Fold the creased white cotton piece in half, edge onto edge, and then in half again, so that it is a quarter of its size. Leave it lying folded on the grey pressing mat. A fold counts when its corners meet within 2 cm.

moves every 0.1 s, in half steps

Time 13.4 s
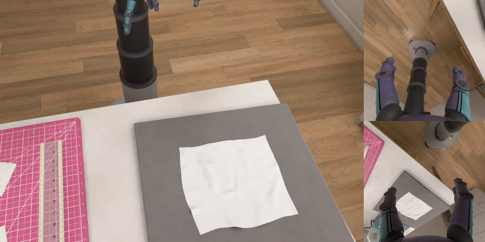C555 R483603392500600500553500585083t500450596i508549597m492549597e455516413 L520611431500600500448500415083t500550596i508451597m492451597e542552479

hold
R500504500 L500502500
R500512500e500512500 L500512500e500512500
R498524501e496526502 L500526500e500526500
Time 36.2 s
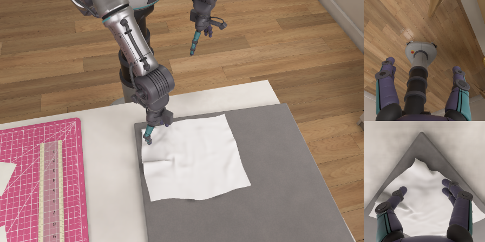C555 R491655353500600500553500585053t500467596i508532597m492532597e463576386 L520651431500600500448500415083t500550596i508451597m492451597e541592479

R501468488t500499500
R501472488
R499482489
R498490492
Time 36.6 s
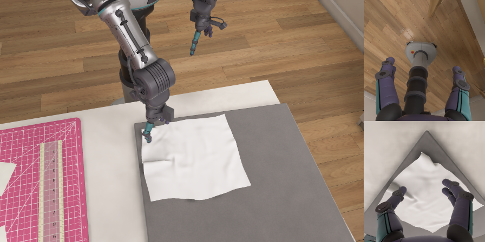C555 R492649350500600500553500585054t500467596i508532597m492532597e462575386 L520651431500600500448500415083t500550596i508451597m492451597e541592479

hold
R500498500
hold
hold
R496498491503506496500t500502500i500499500m500498500
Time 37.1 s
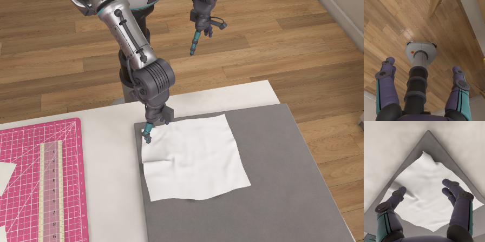C555 R491648350501600501553499585054t500467596i508532597m492532597e462575386 L520651431500600500448500415083t500550596i508451597m492451597e541592479

R489496481505510491500t500506500i500495500m500495500
R485496478508512489500t500509500i500492500m500491500
R483494477507516488500t500509500i500491500m500495500
R482496475509518487500i500495500m500495500
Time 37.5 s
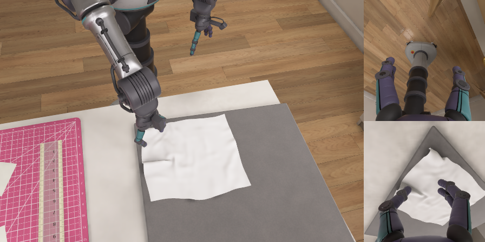C555 R488647345510599506562489578038t500475596i508524597m492525597e457577383 L520651431500600500448500415083t500550596i508451597m492451597e541592479

R481498474511518486500t500502500i500496500m500496500
R481500474510520484500t500503500i500497500
R479502474510522484500t500513497i500489498m500490498
R482502475512522483500t500503500i500497500m500498500
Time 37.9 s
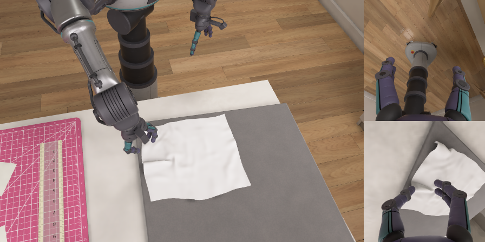C555 R484648339523597512571475566024t500483595i508518596m492519596e450582379 L520651431500600500448500415083t500550596i508451597m492451597e541592479

R484504474511522482500t500497501i500502500m500501500
R485506476511522482500
R485506478511524482500i500503500
R487506482511524482500t500499500
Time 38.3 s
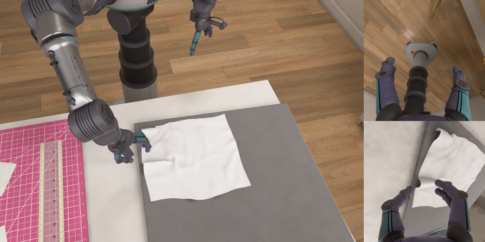C555 R481649334539591515577459550032t500478596i508521597m492521597e444588375 L520651431500600500448500415083t500550596i508451597m492451597e541592479

R489508485512522483500
R492510488512522483500
R495512489512522483500
R497512493510520484500
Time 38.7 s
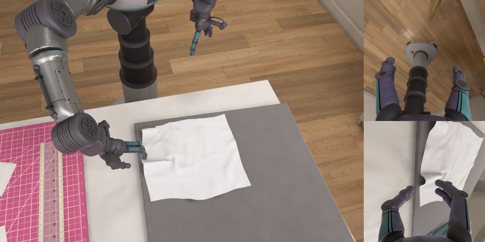C555 R480651331553584515577445532032t500478596i508521597m492521597e440593373 L520651431500600500448500415083t500550596i508451597m492451597e541592479

R498514496510518484500
R501514497509518487500
R502512499507516488500
R503512501507514488500
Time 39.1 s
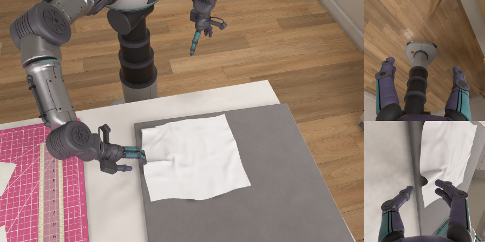C555 R480654330563576513574436518032t500478596i508521597m492521597e436597372 L520651431500600500448500415083t500550596i508451597m492451597e541592479

R504510500507512490500
hold
R500502500502502499500
R500500500
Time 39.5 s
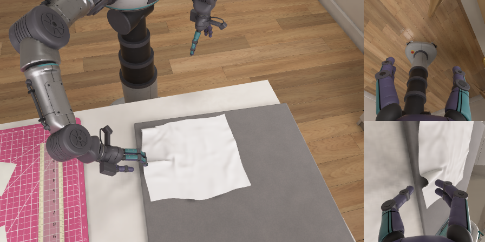C555 R481655330566574513573433513032t500478596i508521597m492521597e435599372 L520651431500600500448500415083t500550596i508451597m492451597e541592479

hold
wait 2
R504500503
R509500505
R514498507
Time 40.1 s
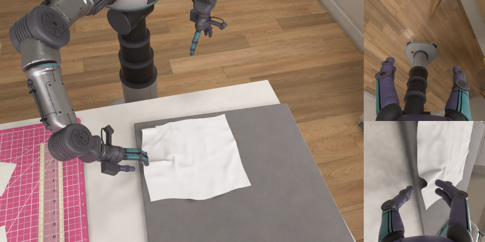C555 R482655331566574513573433513032t500478596i508521597m492521597e436599372 L520651431500600500448500415083t500550596i508451597m492451597e541592479

R515500508
R517500508
R520500506
R520500504
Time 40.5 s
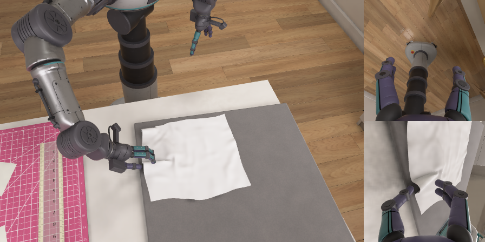C555 R486655332566574513573433513032t500478596i508521597m492521597e437598372 L520651431500600500448500415083t500550596i508451597m492451597e541592479

R515500504
R508498503
R503498501
hold
hold
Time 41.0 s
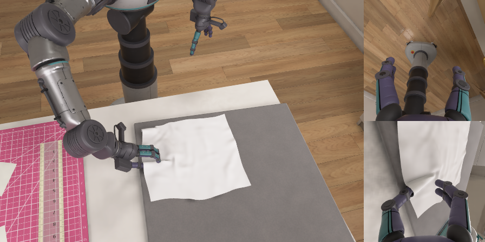C555 R488655333566574513573433513032t500478596i508521597m492521597e438597372 L520651431500600500448500415083t500550596i508451597m492451597e541592479

Rt500502500i500498500m500498500
Rt500505500i500495500m500495500
Rt500505500
Rt500505500i500495500m500495500
Rt500505500i500495500m500495500
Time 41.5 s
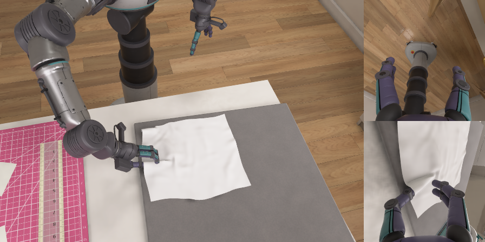C555 R488655333566574513573433513021t500484596i508516597m492516597e438597372 L520651431500600500448500415083t500550596i508451597m492451597e541592479

Rt500505500i500495500m500495500
Rt500505500i500495500m500495500
Rt500505500i500495500m500495500
Rt500505500i500495500m500495500
